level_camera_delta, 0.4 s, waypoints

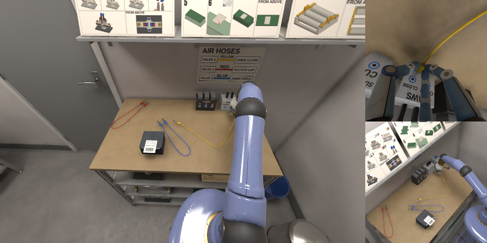R 337 643 689, -1 96 29, -100 -3 7, 7, tips 0 -24 146, 5 1 147, -6 1 148. Base. Camera 694, 0 73 68, 100 0 0

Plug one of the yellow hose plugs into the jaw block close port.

R500500514500500500503t500511496i483492489m518492488
